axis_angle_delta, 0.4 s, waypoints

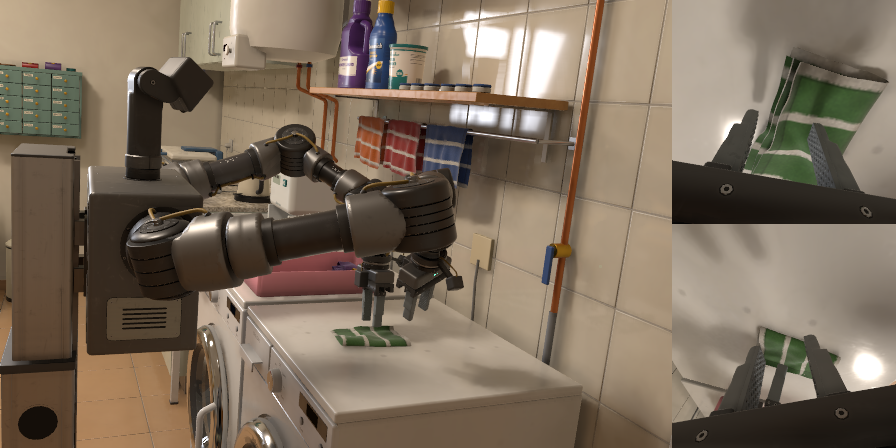R 590 -98 974, 12 39 -91, -88 -38 -28, 39. L 582 94 887, -2 -8 -100, 2 -100 8, 49. Base. Camera -50 -1242 1375, 36 92 -18, 93 -35 8

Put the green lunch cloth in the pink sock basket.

right position: 0.0 0.0 0.0
left position: -0.3 -0.2 -0.6; rotation: -0.05 -0.12 -0.99 6.9
base: 0.0 0.0 0.0
